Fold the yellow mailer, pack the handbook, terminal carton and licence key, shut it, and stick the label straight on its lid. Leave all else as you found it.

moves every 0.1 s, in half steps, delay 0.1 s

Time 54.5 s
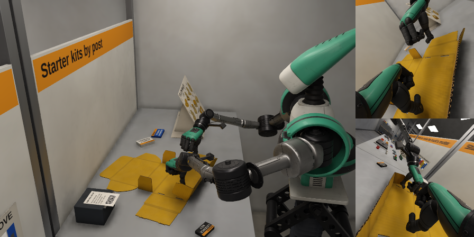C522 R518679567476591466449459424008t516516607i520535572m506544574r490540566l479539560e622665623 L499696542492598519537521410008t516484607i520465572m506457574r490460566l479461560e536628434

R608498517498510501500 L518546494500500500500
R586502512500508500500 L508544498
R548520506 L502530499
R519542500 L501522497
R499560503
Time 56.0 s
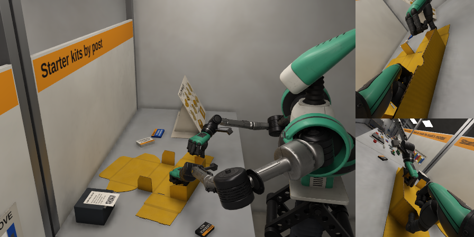C522 R518689572474591467444458428009t517516607i520535572m506544574r490540566l479539560e621668620 L502703541491598518537520409007t515482606i520465572m506457574r490460566l479461560e537631434

R494492431
R516494432
R529500439
R536508451
R533512462
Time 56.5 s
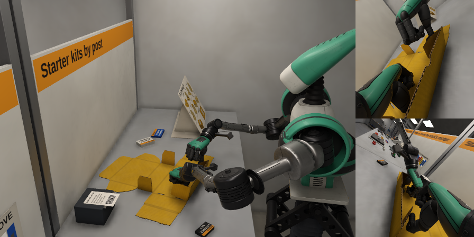C522 R520688556474591467444458428008t516516607i520535572m506544574r490540566l479539560e622670617 L502703541491598518537520409007t515482606i520465572m506457574r490460566l479461560e537632434

R526514473
R518512483
R509508492
R500502500
R482488513
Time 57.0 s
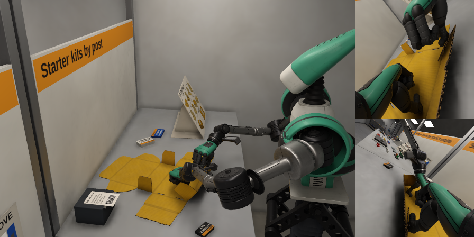C522 R525690551474591467445458428008t515516607i520535572m506544574r490540566l479539560e625671617 L502703541491598518537520409007t515482606i520465572m506457574r490460566l479461560e537631434

R465472528
R454448536500502500500
R456432535499506498500
R489448504505526492500
R526480466511548487500
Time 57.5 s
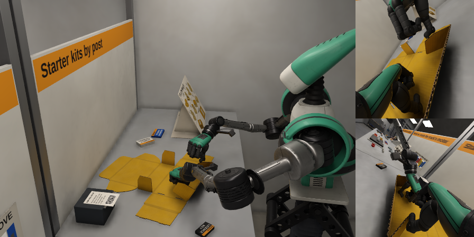C522 R518679557474591468442458430008t516516607i520535572m506544574r490540566l479539560e618668619 L502703541491598518537520409007t515482606i520465572m506457574r490460566l479461560e537631434

R547512442512558488500
R543528444511556491500
R526548466506536494500
R505560488502516496500
R484552505
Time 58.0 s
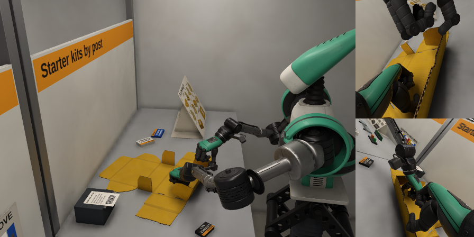C522 R526684547472595486416469456008t516516607i520535572m506544574r490540566l479539560e625675612 L502703541491598519537521409006t515482606i520465572m506457574r490460566l479461560e537632434

R470530513
R465510516
R464502514
R472500512
R485500506
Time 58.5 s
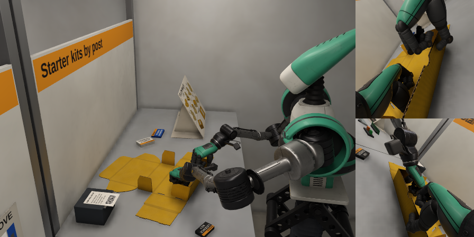C522 R520690550473595487415470457008t516516607i520535572m506544574r490540566l479539560e621675612 L502703541491598518537520409007t515482606i520465572m506457574r490460566l479461560e537632434

R510488506
R532472507
R534458517502500496500
R518450526503500493500
R503464521
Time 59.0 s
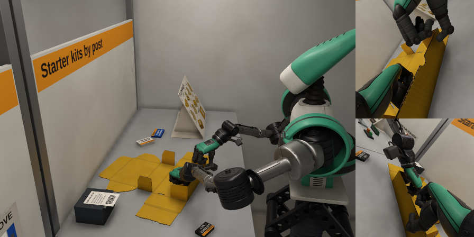C522 R525683553474596487415471456008t516516607i520535572m506544574r490540566l479539560e623672616 L502703541491598518537520409007t515482606i520465572m506457574r490460566l479461560e537632434

R499484510
hold
hold
hold
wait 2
R492502502
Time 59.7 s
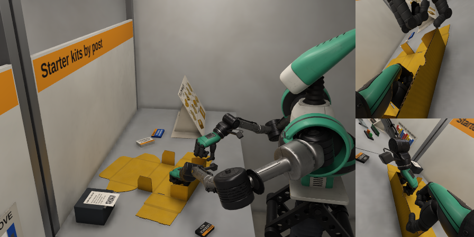C522 R525680555475596488415472456008t516516607i520535572m506544574r490540566l479539560e622671617 L502703541491598518537520409007t515482606i520465572m506457574r490460566l479461560e537632434

hold
hold
hold
R477500523503490493500t501510500i501514525
R453498546507480489500t500505499i498532534
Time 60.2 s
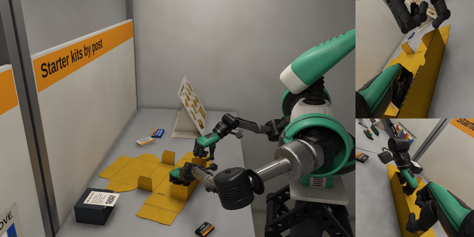C522 R524680556477597488415474454007t516518607i522536578m506544574r490540566l479539560e620670617 L502703541491598519537520409006t515482606i520465572m506457574r490460566l479461560e537632434

R430494567510472485500i497534529
R422494572512468486500i496520510e421464505
R415496572515466491500i498511503
R414500567517466497500i498505502
R411504565518468503500
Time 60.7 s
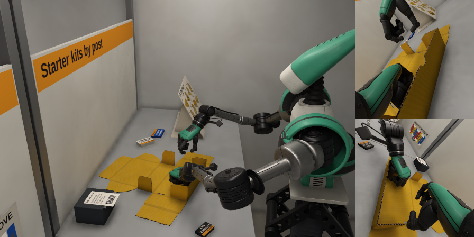C522 R505679573488599496429489430021t516521606i517571607m506544574r490540566l479539560e601660619 L502703541491598518537520409007t515482606i520465572m506457574r490460566l479461560e537632434

R411506565520468507500
R411508562520468507500
R415510560520470507500
R432526550517476506500
R453542535512484505500
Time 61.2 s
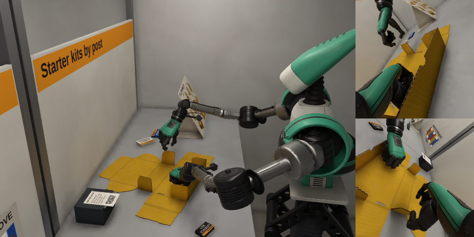C522 R484681589483598508451498413022t516521606i517572608m506544574r490540566l479539560e583649611 L502703541491598518537520409007t515482606i520465572m506457574r490460566l479461560e537632434

R476554519507492503500
R491554508
R498554504
R498548501
R498532501
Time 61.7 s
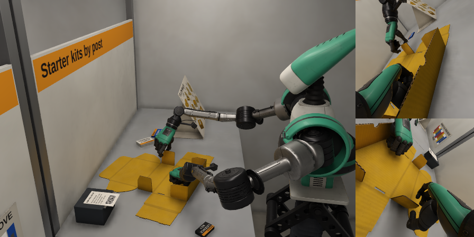C522 R481693591481598510454500411022t516521606i517572608m506544574r490540566l479539560e581651608 L502703541491598518537520409007t515482606i520465572m506457574r490460566l479461560e537632434

hold
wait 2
Rt501505501i501495500
hold
Rt501504500i501495500
Rt500502500i500495500
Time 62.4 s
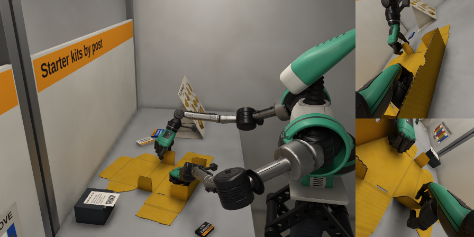C522 R481695591481598510454500411015t517525607i517568608m506544574r490540566l479539560e581652608 L502703541491598518537520409007t515482606i520465572m506457574r490460566l479461560e537632434

Rt500502500i500495500
Rt500502500i500495500
Rt501503500i501495500
Rt500504500i500495500
Rt500504500i501495500
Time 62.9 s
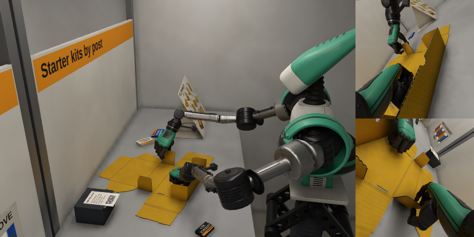C522 R481695591481598510454500411008t518529607i518561608m506543574r490540566l479539560e581652608 L502703541491598518537520409007t515482606i520465572m506457574r490460566l479461560e537632434

Rt500504500i501495500
Rt500504500i501495500
Ri500495500
Rt500499499i500499499
Rt500502498i500498498m500500499r500500499l500500499
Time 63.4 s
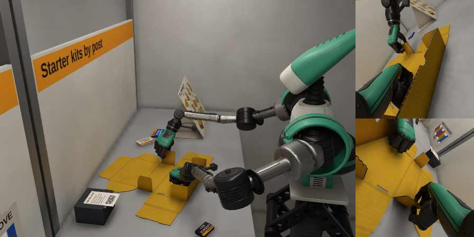C522 R481695591481598510454500411000t517533607i519553608m506544574r490540566l479539560e581652608 L502703541491598518537520409007t515482606i520465572m506457574r490460566l479461560e537632434

Rt501506496i501495496m500500497r500500497l501500497
Rt501509496i501493496
Rm500500497r500500497l501501497
Rt501509496i501494498m500500497r500500497l501500497
R501498497501500502500m500500497l500500498
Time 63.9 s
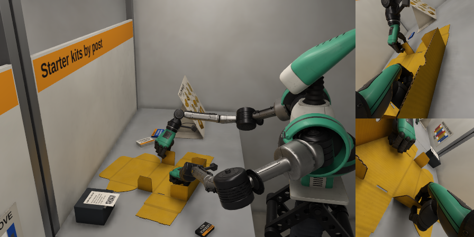C522 R481695591481598510454500411000t518535606i520550606m506545571r490540562l479540556e581652608 L502703541491598518537520409007t515482606i520465572m506457574r490460566l479461560e537632434

R506492494503500505500t501510496i501493497m500500497r500500497l500500498
R513488490505500509500t501510495m500500497l500500498
R519484489506500510500m500500497r500501497l500501498
R526482485507500512500m500500497l500501498
R529482483507500516500
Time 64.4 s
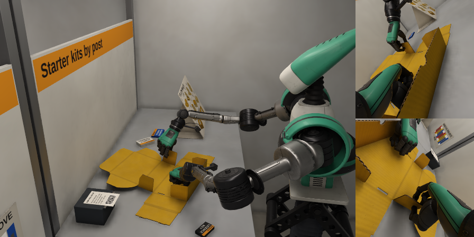C522 R485692589474595514454501411000t517535607i522548607m506546568r490541558l479540552e588655612 L502703541492598518537520409007t516482606i520465572m506457574r490460566l479461560e537632434

R532486479507500516500m500500497r500501499l500501499
R533490478507500516500l500501499
R535494477506500515500r499501499
R537500476506498515500t502511493m500499498r499501499
R534506475506498515500m500499498
